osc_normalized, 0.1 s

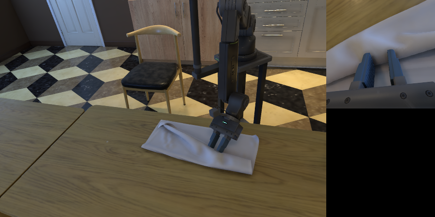R 320 -359 784, 29 -74 -61, -93 -37 0, 26. Camera 837 -701 1415, -77 25 -58, 40 90 -14

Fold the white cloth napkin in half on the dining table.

[0.003, -0.004, 0.006, 0.000, 0.000, 0.000, 0.45]
